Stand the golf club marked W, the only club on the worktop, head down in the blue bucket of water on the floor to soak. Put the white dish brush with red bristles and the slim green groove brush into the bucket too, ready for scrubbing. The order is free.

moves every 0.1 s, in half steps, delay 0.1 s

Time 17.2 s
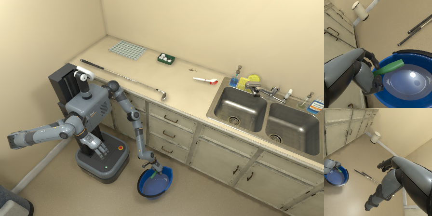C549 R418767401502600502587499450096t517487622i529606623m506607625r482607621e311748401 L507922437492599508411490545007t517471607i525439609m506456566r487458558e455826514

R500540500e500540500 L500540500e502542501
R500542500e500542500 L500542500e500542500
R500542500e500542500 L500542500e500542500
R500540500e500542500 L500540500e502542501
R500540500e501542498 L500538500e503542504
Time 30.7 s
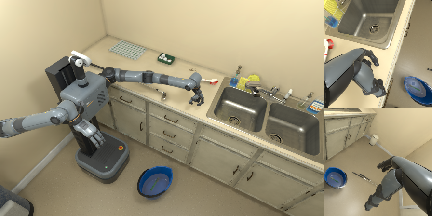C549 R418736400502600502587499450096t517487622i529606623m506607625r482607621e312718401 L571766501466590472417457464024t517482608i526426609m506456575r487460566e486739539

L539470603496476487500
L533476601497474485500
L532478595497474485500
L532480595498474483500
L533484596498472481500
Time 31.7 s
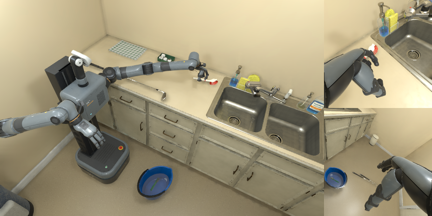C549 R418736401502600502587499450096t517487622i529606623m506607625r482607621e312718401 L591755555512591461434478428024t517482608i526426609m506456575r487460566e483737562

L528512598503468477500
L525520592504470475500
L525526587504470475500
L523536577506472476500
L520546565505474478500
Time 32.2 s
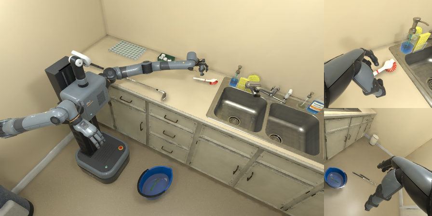C549 R418735401503600502587499450096t517487622i529606623m506607625r482607621e312718401 L600760581542586471454492411024t517482608i526426609m506456575r487460566e481742570

L515552546505480482500
L509552530504486488500
L505534516501492494500
hold
hold
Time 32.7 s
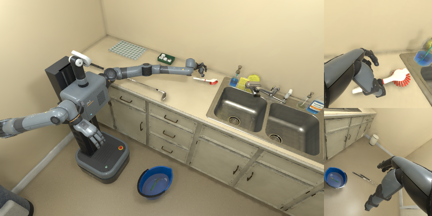C549 R418735401502600502587499450096t517487622i529606623m506607625r482607621e312718401 L604772592557580481469500405024t517482608i526426609m506456575r487460566e480750572

hold
hold
L499522502
L500546504
L503558504
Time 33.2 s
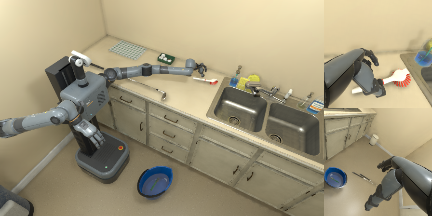C549 R417736400502600502587499450096t517487622i529606623m506607625r482607621e312718401 L604773593557580482469500405024t517482608i526426609m506456575r487460566e479750572

L506558501501502498500
L504550500
L502540501
L500530500
L500522500
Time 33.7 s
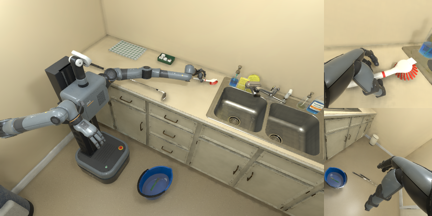C549 R418736401502600502587499450096t517487622i529606623m506607625r482607621e312718401 L605787593557580481468501405024t517482608i526426609m506456575r487460566e479756571

L500522500
Lr500500503
hold
hold
L503524499t500497500i500503500
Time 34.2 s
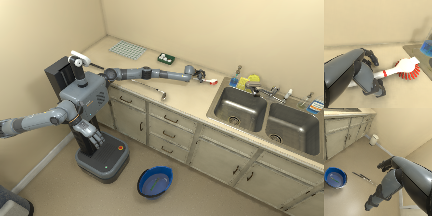C549 R417736400503600502587499450096t517487622i529606623m506607625r482607621e312718401 L604788593557580482468502405024t517482608i526426609m506456575r487460564e480757570

L504528497t500495500i500505500r500500503
L504530500
Li500505500r500500503
Lt500498500i500505500
Lt500498500i500505500
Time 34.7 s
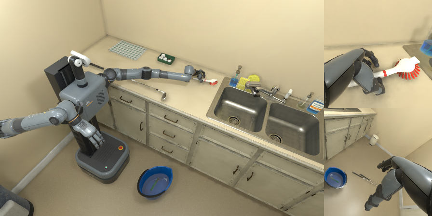C549 R417736400503600502587498450096t517487622i529606623m506607625r482607621e312718401 L604788593556581482467502405017t517477608i526431609m506456575r487460564e480757570

Lt500498500i500505500
Lt500497500i500505500
Lt500496500i500505500
Lt500496500i500505500
Lt500501499i500505500
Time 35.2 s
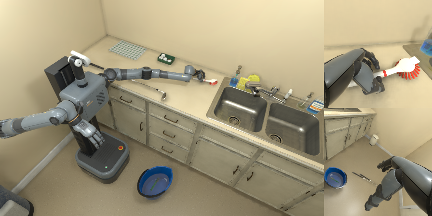C549 R417736400503600502587498450096t517487622i529606623m506607625r482607621e312718401 L604788593556581482467502406009t517473608i525439609m506456575r487460564e480757570

Li500505500r500500503
Li500505500
Lt500501500i500505500
L505528498t500498500i500501499r500500503
Lt500495499i500503497m500500497r500500501
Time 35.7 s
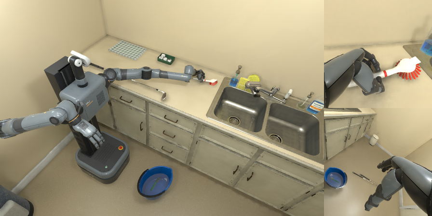C549 R417736400503600502587498450096t517487622i529606623m506607625r482607621e312718401 L604788594556581482468502405007t518475607i525445610m506456575r487460563e480757570

Lr500499498
Lm500500497
L506524501498498499500t500498499i500503499
L506510501t500500499i500501500m500500501r500501501
L505494498t500501499i500500501r500500502
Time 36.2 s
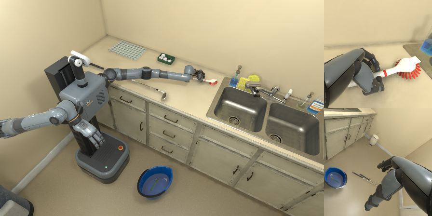C549 R417736400503600502587499450096t517487622i529606623m506607625r482607621e312718401 L604788593556581482467501405006t518473609i525444609m506456571r487458560e480757570

L496482498503502504500t500502499i500498500r500500502e495486518
L486474502506506510500t500502500i500497500r500500502
L476478508510508516500t500506500i501489500m500500501r500501502
L473490509510510521500t500510500i502484500m500500502r500501503
L477498506510510521500t500509500i502486500r500501503
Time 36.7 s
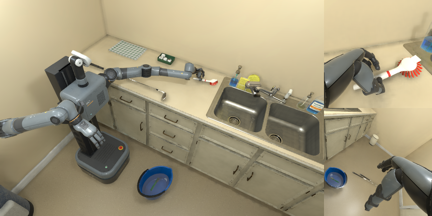C549 R417735401502600502587499450096t517487622i529606623m506607625r482607621e312718401 L600784594547586484463503407014t517478608i525438609m506456573r487459564e479754573

L482500504509508518500t500504500
L487500504507506513500t500499500
L490498502506504510500t500497500
L493500501503504506500
L498500499501502503500
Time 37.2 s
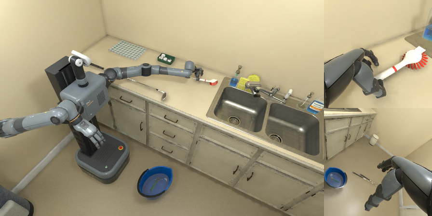C549 R417735401502600502587499450096t517487622i529606623m506607625r482607621e312718401 L596784595535593487457504410025t517482608i526426609m506456575r487460566e478752574

hold
hold
L501516498
L501528494
L504530493
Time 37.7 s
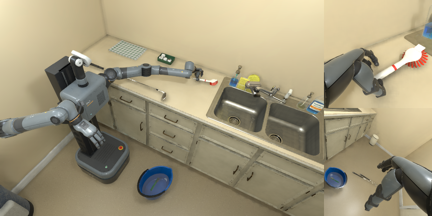C549 R417735401502600502587499450096t517487622i529606623m506607625r482607621e312718401 L596787595534593487457504410024t517482608i526426609m506456575r487460566e478752574

L505522496
L502514496501500503500
hold
Lm500500501
hold
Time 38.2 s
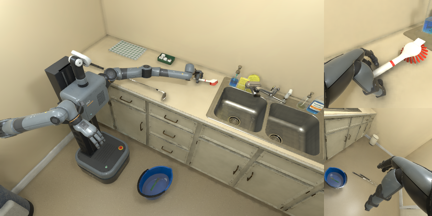C549 R417736400502600502587499450096t517487622i529606623m506607625r482607621e312718401 L596790594533594488457503410024t517482608i526426609m506456574r487460566e479754572

Lt500499500i500502500
Lt500495500i500505500
hold
Li500505500
Lt500498500i500505500
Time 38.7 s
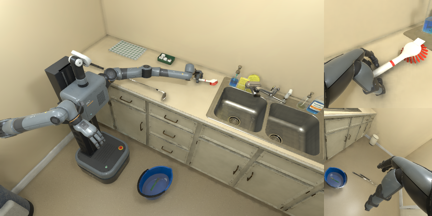C549 R417736401502600502587499450096t517487622i529606623m506607625r482607621e312718401 L596790594533594488457503410017t518477608i526431609m506456574r487460566e479754572

Lt500498500i500505500
Lt500498500i500505500
Lt500497500i500503500
Lt500496499i500500499
Lt499496499
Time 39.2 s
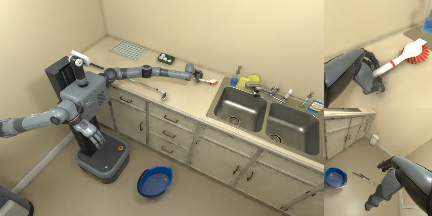C549 R417736401502600502587499450096t517487622i529606623m506607625r482607621e312718401 L596790594533594488457503410011t518474608i525437609m506456574r487460566e479754572

Lt499496500i500499500
Lt500497500
Lt500497500
Lt500502500
Lt501500499i500503499m500500499
Lt501498498i500504498m500500497r500500497
Li500504498
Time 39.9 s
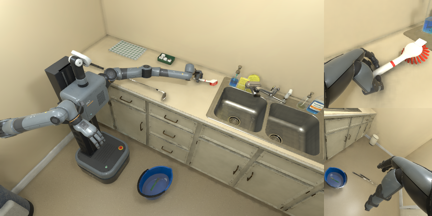C549 R417736401502600502587499450096t517487622i529606623m506607625r482607621e312718401 L596790594533594488457503410008t517470607i525437609m506456574r487460566e479754572

Lt500497499i500503499m500500497r500500497
Lt500499500i500502500m500500497r500500497
Li500501500m500500497r500500497
Lr500499498
hold
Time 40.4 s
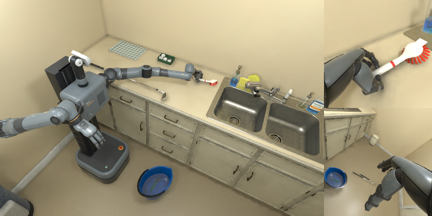C549 R417735401502600502587499450096t517487622i529606623m506607625r482607621e312718401 L596791594533594488457503410007t517470607i525437609m506456569r487459561e479754572

L497492501i500502500
L496484500
L496472500
L493464501t500498500i500502499
L485452499
L474444498i500502499
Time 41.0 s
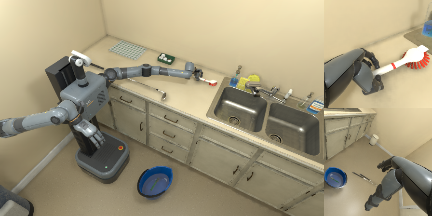C549 R418735401502600502587499450096t517487622i529606623m506607625r482607621e312718401 L595785594533594488457503410006t517470607i525438609m506456568r487459561e478752574

L469444495
L468446492t500499500i500501500e477478540
L479464493t500498501i500503501m500500507r500501506e484480526
L490488497500500500500t500497501i500504501
Lt500496500i500504500
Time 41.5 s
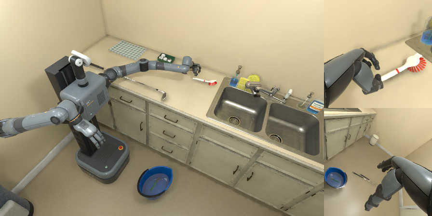C549 R417735401502600502587499450096t517487622i529606623m506607625r482607621e312718401 L588772593534593488457504410003t517468607i525441608m506456570r487459562e473747584

Lt500496500i500505500
Lt500496500i500505500
Lt500497500i500505500
L506506501499500502500t500507500i501491500
L517520502500500504500t500513500i502484500
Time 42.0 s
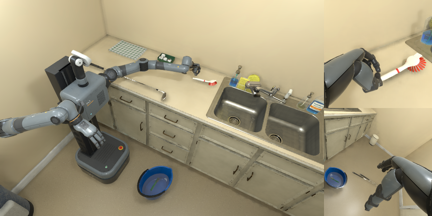C549 R418736401502600502587499450096t517487622i529606623m506607625r482607621e312718401 L588772593534593488457504410000t518462608i524448609m506456575r487460567e472747585

L528536503502502505500t500518500i502480500
L533548506503502506500t500512499
L528548508503500506500t500508500i501493500
L518542505503500504500t500503500
L507536504504500502500
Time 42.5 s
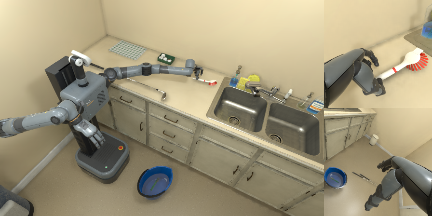C549 R418736401502600502587499450096t517487622i529606623m506607625r482607621e312718401 L595782594528595488456502410022t517480607i526427609m506456575r487460567e480749571

L503530504
L501526503
L501522498
L500516496
hold
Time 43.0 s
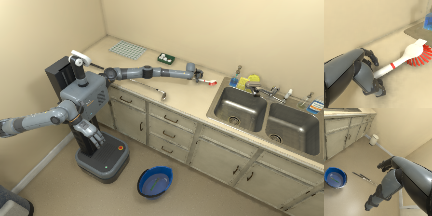C549 R418735401502600502587499450096t517487622i529606623m506607625r482607621e312718401 L596790594527596490456503410023t517481608i526426609m506456575r487460567e481752567

hold
hold
hold
Lt500495500i500504500
Li500505500
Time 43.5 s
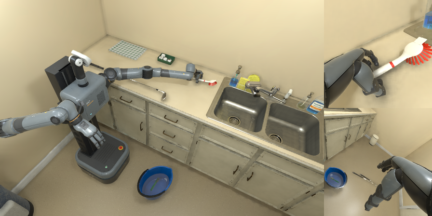C549 R418736401502600502587499450096t517487622i529606623m506607625r482607621e312718401 L596790594527596490456503410023t517481608i526426609m506456575r487460567e481752567

Li500505500
Li500505500
Lt500499500i500505500
Lt500498500i500505500
Lt500497500i500505500
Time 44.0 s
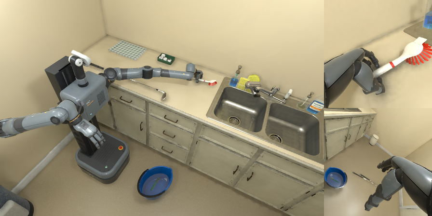C549 R418736401502600502587499450096t517487622i529606623m506607625r482607621e312718401 L596790594527596490456503410014t518476608i526434609m506456575r487460567e481752567

Lt500496500i500505500
Lt500496500i500505500
Li500500499
Lt500501499i500501499
Lt500499498i500503498m500500498r500500499
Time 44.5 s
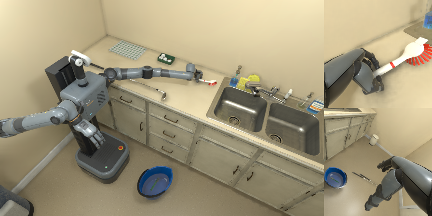C549 R418736401502600502587499450096t517487622i529606623m506607625r482607621e312718401 L596790594527596490456503410008t518472608i525439609m506456575r487460567e481752567

Lt500498498i500505498m500500497r500500497
Lt500497499i500504499m500500497
Lt500497499m500500497r500500497
Lm500500497r500500497
Li500504499m500500497r500500497
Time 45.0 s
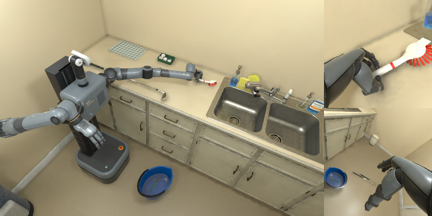C549 R418736401502600502587499450096t517487622i529606623m506607625r482607621e312718401 L596791594527596490456503410007t517471607i525440608m506456572r487460564e481752567

L496500503m500500497r500500497
L486500506
L472502510m500500497r500499498
L458500516
L448500518
